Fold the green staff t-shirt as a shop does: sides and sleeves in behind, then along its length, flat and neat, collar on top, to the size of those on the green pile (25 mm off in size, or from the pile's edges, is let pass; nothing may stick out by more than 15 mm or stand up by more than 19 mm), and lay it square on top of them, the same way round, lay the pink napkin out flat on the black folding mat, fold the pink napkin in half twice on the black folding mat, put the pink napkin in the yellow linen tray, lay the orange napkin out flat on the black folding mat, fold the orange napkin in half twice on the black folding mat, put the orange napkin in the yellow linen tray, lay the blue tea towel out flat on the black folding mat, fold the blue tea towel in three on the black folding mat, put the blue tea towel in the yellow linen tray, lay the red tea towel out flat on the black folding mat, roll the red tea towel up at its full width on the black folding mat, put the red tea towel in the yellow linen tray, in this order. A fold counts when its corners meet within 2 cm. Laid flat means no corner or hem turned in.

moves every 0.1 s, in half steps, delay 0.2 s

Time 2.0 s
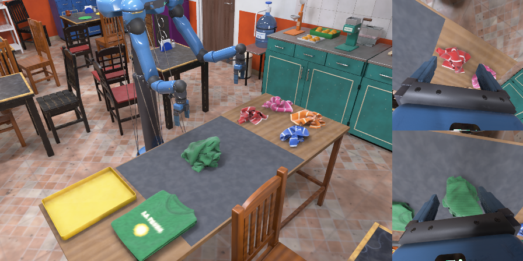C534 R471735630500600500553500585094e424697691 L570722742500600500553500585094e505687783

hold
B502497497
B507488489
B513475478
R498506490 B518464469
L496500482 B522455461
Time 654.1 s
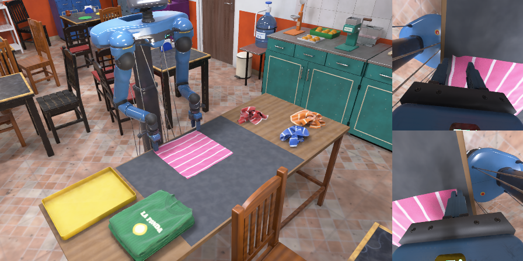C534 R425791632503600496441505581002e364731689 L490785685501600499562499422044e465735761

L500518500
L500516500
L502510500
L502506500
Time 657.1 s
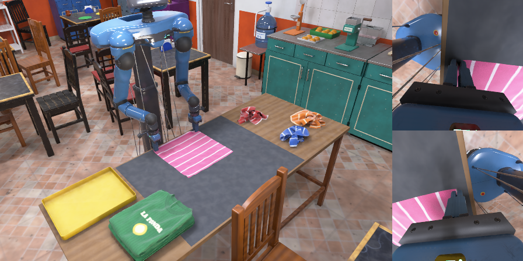C534 R425791632503600496441505581002e364731689 L489791686503600498563497422010e464733764

hold
L500504502500500500504
hold
hold
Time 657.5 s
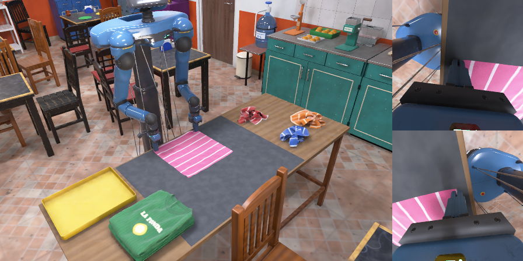C534 R425791632503600496441505581002e364731689 L489791686502600498563497422004e464733764

L500502502502500500495
hold
hold
hold
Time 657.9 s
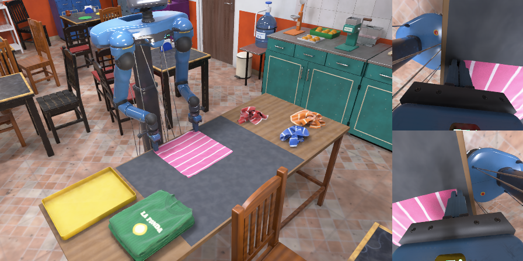C534 R425791632503600496441505581002e364731689 L489791686502600498563497422007e464733764

hold
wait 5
R502494498500498500500 L504492496500498500500
R506480494500496500500 L508480492498498498500
R512462488498494498500 L510464486
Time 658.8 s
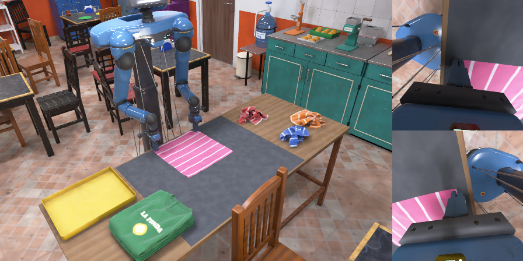C534 R425791632503600496441505581002e364731689 L489791686502600498563497422002e464733764

R516450484 L514452482496498498500
R518446482500496500500 L516448480496498496500
R520448480500496500500 L518452480
R520454476496496498500 L522456476498500496500
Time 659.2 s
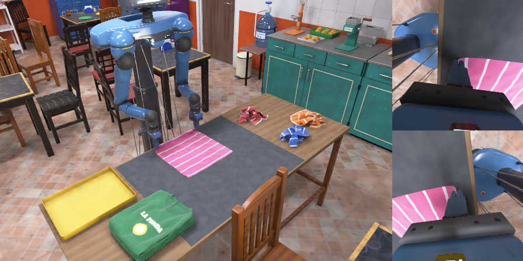C534 R427783630504600495439507579002e366732687 L492783684503600496564495423002e464734761

R522462472494498496500 L524460472494500496500
R529466468494500494500 L527464468494500496500
R533466467494500494500 L531464466494500494500
R535470463494500496500 L533468465494500494500
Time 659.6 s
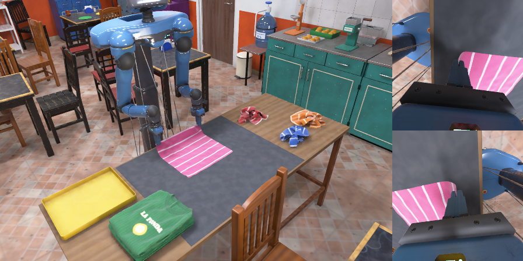C534 R432773625506600493437510577002e371735682 L496773678506600493564491424002e466736755

R537474461496500496500 L533474465494500496500
R537478461496500496500 L533480463496500496500
R535482459 L533484463
R535486457496500498500 L535486463498500498500
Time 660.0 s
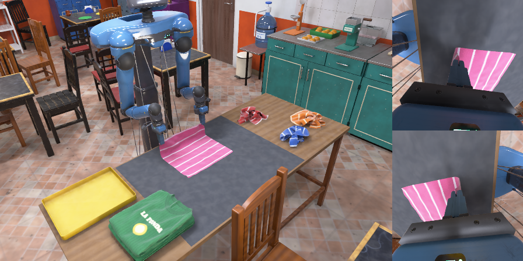C534 R439766617510599489437515576002e380738675 L503766671510599489563485424002e468738746

R537488457 L537488459496500498500
R539490457498500498500 L539490457
R539492455498500498500 L541494457498500498500
R539498455500500500500 L539500457500500500500
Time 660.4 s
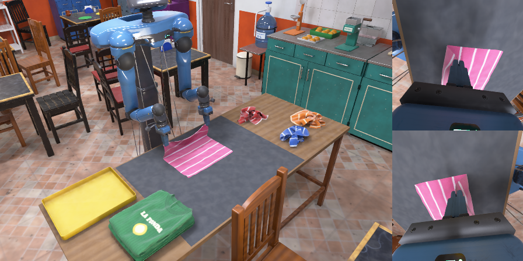C534 R447763607511598487438517576002e389739666 L511763662511599487563483425002e473739735

R541506457504500504500 L539504457504500502500
R543510455506500504500 L539508457506500504500
R543514455506500504500 L539512457506500506500
R541516455506500506500 L541516457506500506500
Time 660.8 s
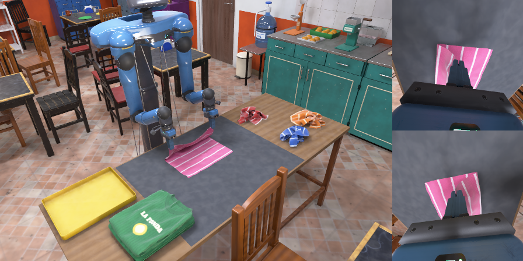C534 R456763597510599488437516576002e399739656 L519763652511599488563484424002e479738723

R541518457506500506500 L539520459506500506500
R537524461508500506500 L535522461508500506500
R533528463510500508500 L535526463510500506500
R531534464510500508500 L533532465510500508500
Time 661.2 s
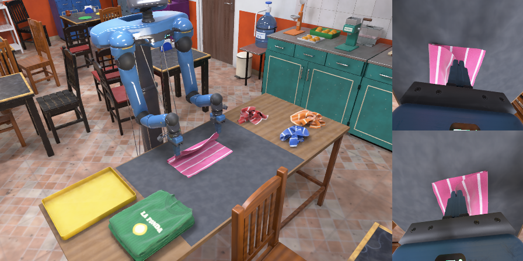C534 R465767587506600493437509577002e409736645 L528767642506600494564491424002e487736711

R529538464510500508500 L531536466510500508500
R527538468510500508500 L527538468510500508500
R526536474508500506500 L522538472508500508500
R522534478506500506500 L520536476506500506500
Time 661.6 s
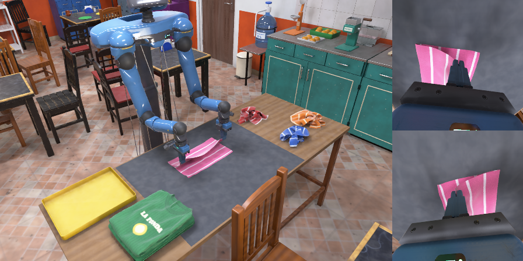C534 R472774579499600501437498577002e418730635 L535774634500600502564502423002e494730700

R520532478504500504500 L518534478504500504500
R516534480504500502500 L516532480504500502500
R514534484504500504500 L514532484504500502500
R512526488504500504500 L510524488504500504500
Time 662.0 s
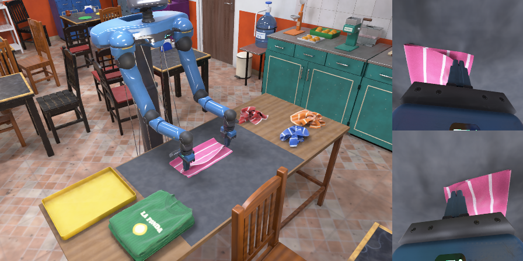C534 R477783573494600507437491577002e425725628 L540783629494600508564510424002e500725692

R508516492504500502500 L508516492504498504500
R504506496
L500500500500500500500
hold
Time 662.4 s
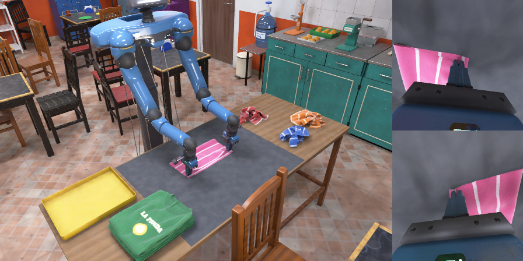C534 R480789570492599511437487577002e430719622 L543789626491599511564514424002e504719686

hold
R498500500500500502500
hold
R502500500 L502500500
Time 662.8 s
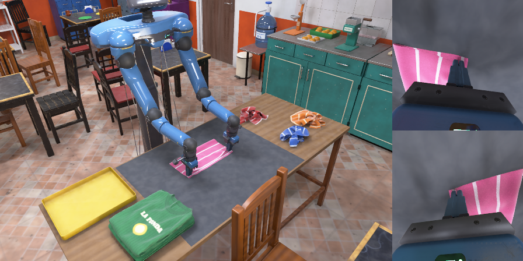C534 R480789570492599511437487577002e430719622 L543789626492599511564514424002e505719686

R502498502500500498500 L502500500498500500500
R502496504498500498500 L504498500498500498500
R502496506498500498500 L504498500498500498500
R504498506498500498500 L504498500498500498500
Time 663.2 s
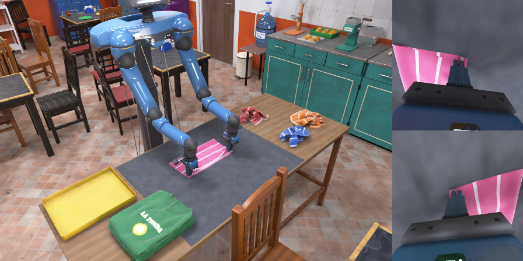C534 R480789570492599511437487577002e430719622 L543789625492599510564513424002e505719686

R504500506498500498500 L504500500498500498500
R502500502498500498514 L504502498498500498515
R502498500498500500507 L502500498498500500507
R502498498500500500514 L502498498500500500514
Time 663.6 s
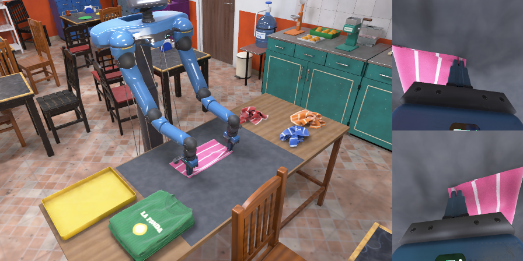C534 R481788571493599509437489577002e430721624 L544789625493599509564511424002e504720687

R504500496 L502498496
R504500494500500500516 L504500494500500500512
R504498494 L506500494
R506498494 L506500494
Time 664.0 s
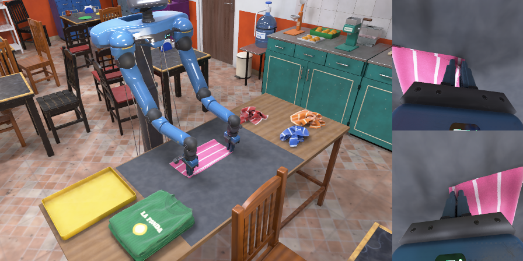C534 R481788571493599508437489577013e430720624 L545789625494599509564511424009e505719686

R506500494 L506498494
R506498492 L506498492
R506498492 L506500490
R506498492 L508498488
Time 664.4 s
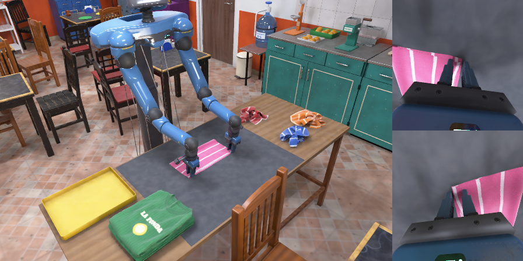C534 R482788570493599508437490577024e431719622 L546789623493599509564511424024e506718684

R506498492 L510496488
R508496490 L510496490
R506496492 L508496490
R504480494 L504480494
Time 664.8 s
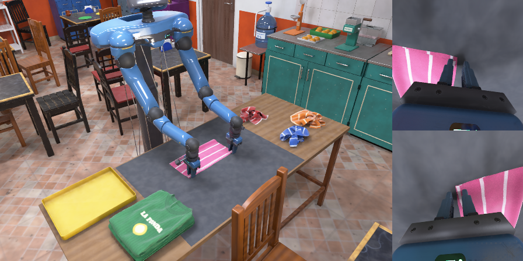C534 R484788568493599508437490577024e433716620 L548789621493599509564511424024e508714681

R502450496 L504448496
R500428498 L502428498
R500424500 L500426502
R500442502 L498444502
